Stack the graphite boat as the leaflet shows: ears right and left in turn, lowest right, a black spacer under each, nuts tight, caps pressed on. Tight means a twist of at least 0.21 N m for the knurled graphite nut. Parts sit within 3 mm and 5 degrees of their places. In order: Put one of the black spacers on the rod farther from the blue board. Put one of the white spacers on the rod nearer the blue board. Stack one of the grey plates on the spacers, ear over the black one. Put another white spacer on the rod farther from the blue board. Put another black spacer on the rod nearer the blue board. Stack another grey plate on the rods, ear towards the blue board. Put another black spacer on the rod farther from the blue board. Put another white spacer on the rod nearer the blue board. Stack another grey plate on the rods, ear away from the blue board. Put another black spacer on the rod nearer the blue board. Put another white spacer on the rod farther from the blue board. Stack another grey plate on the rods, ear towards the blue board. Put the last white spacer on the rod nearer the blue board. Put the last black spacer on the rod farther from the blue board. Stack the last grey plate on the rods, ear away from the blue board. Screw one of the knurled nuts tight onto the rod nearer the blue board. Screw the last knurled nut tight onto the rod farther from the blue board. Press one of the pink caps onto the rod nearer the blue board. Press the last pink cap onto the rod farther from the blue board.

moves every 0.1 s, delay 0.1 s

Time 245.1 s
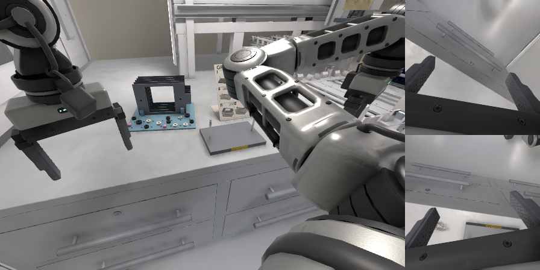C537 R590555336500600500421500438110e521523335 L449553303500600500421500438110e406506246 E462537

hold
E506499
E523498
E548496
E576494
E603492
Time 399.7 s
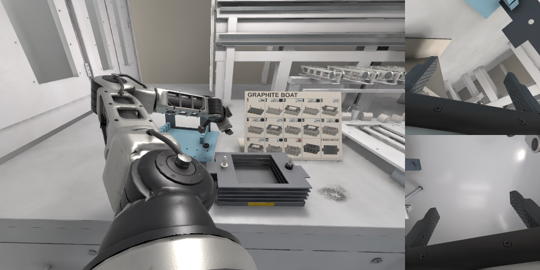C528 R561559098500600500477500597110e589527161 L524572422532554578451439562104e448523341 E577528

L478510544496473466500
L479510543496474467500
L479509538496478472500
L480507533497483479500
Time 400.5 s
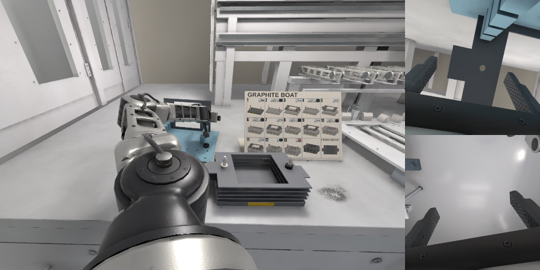C528 R561559098500600500477500597110e588527161 L506580453518543588402500520104e458534348 E577528

L500500500
hold
L500500501
L502502508
L503504515
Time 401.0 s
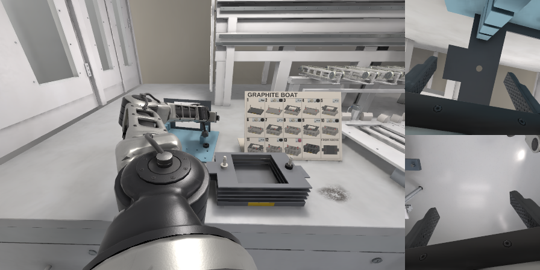C528 R561559098500600500477500597110e589527161 L506580454518543589402500520104e458534348 E577528

L504504519499500500500
L503503518
L502502511
hold
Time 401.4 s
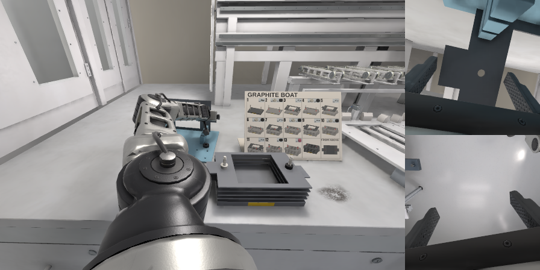C528 R561559098500600500477500597110e588527161 L507581461518544588402500520104e467535351 E577528

hold
L500499500500500500460
L500499500500500500460
L500500500500500500460
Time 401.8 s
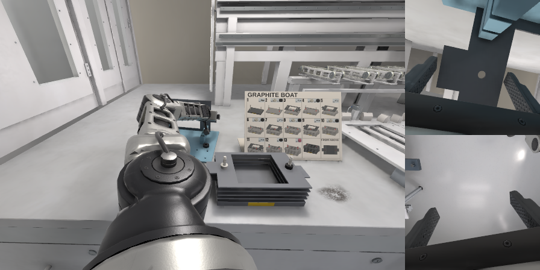C528 R561559098500600500477500597110e589527161 L507582462518544588402500520096e468535352 E577528

L500500500500500500490
L500500500500500500490
L500500500500500500490
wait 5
L500489500
L500476500
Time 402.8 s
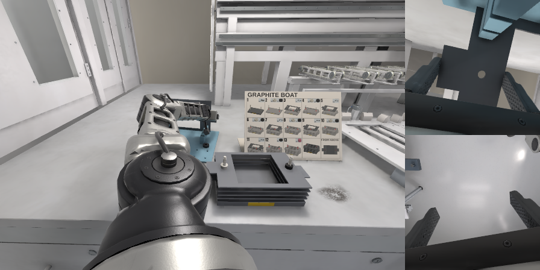C528 R561559098500600500477500597110e588527161 L507582462518544588402500520092e468535352 E577528

L499460499
L500451496
L503456482499499501500e479499493
L507468467496500502500e475501490
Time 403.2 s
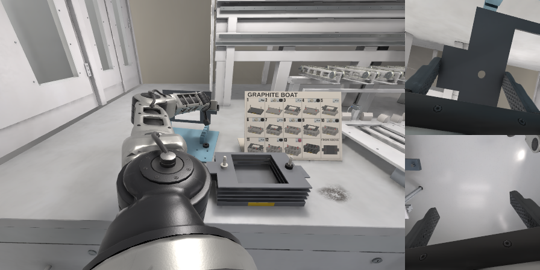C528 R561559098500600500477500597110e589527161 L507564461518545588402501520092e461533349 E577528

L511483458491500502500
L515495454485500503500
L517501452482500504500
L517502452481500505500
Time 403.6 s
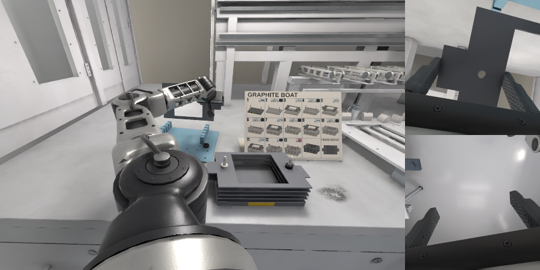C528 R561559098500600500477500597110e589527161 L512558445516556581402501518092e455533346 E577528

L517502452481500504500
L519502451481500504500
L521502452481499504500
L523503453481499504500
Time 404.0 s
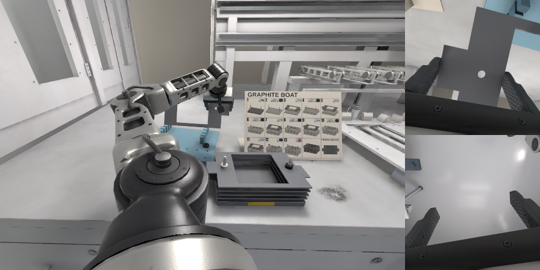C528 R561559098500600500477500597110e589527161 L520558421511579560402501517092e458532348 E577528

L526504455480499504500
L529504456480499504500
L534505457481499504500
L536505458481498504500
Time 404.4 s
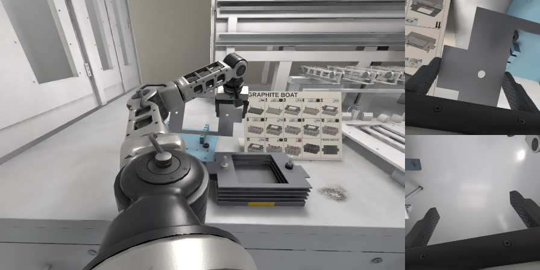C528 R561559098500600500477500597110e589527161 L529559404507592538401501516092e466532351 E577528

L538505459481498504500
L538505460481498503500
L538505460482498503500e539499503
Re500498502 L538506460482498503500e538498501
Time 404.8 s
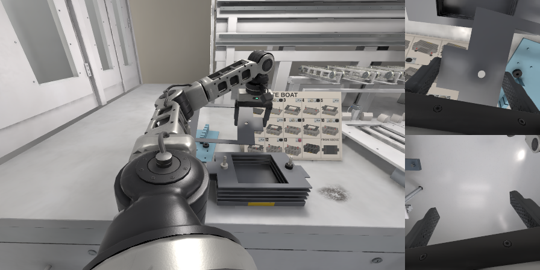C528 R561559098500600500477500597110e588527161 L545561387502599510401501512092e482533354 E577528

L538509460481497503500
L537511462481496502500
L536515462482496502500
L533517464483496502500
